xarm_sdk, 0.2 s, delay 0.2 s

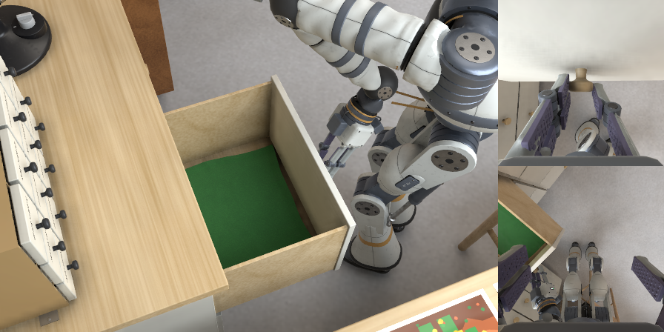R 405 29 962, 0 0 -100, 0 -100 0, 120. L 181 216 667, 26 44 -86, 71 -69 -14, 29. Camera 65 875 1739, 21 -47 -86, -91 -41 0
right.set_servo_cartesian([405.0, 29.1, 961.7, 179.9, -0.2, 0.0])
right.set_gripper_position(850)
left.set_servo_cartesian([180.8, 215.5, 666.6, -170.7, -29.9, 41.1])
left.set_gripper_position(204)

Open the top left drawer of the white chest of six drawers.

right.set_servo_cartesian([405.1, 28.9, 961.9, 179.9, -0.2, 0.1])
left.set_servo_cartesian([181.2, 214.4, 666.6, -170.7, -29.6, 40.4])
left.set_gripper_position(420)
